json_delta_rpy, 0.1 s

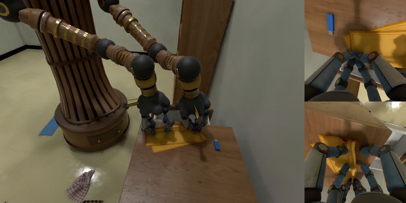R 777 100 311, 17 17 -97, -23 96 13, 58, tips 0 -40 178, 35 0 177, 0 37 178, -37 0 179. L 872 224 313, 15 20 -97, 18 -97 -18, 2, tips 0 11 180, 12 3 182, -1 -11 182, -14 -3 180. Camera 1134 -210 817, -63 47 -62, 60 80 1

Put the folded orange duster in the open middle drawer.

{"right": {"position": {"x": 1.4, "y": 1.2, "z": -0.3}, "grip": 0.25, "thumb": {"thumb_x": 0.0, "thumb_y": 9.4, "thumb_z": -2.3}, "index": {"index_x": -8.5, "index_y": 0.1, "index_z": -3.6}, "middle": {"middle_x": 0.0, "middle_y": -7.7, "middle_z": -3.0}, "ring": {"ring_x": 7.8, "ring_y": 0.0, "ring_z": -3.0}}, "left": {"grip": 0.00, "thumb": {"thumb_x": 0.0, "thumb_y": 1.9, "thumb_z": 1.9}, "index": {"index_x": 1.9, "index_y": 0.0, "index_z": 2.0}, "middle": {"middle_x": 0.0, "middle_y": -1.9, "middle_z": 1.9}, "ring": {"ring_x": -1.9, "ring_y": 0.0, "ring_z": 1.9}}}
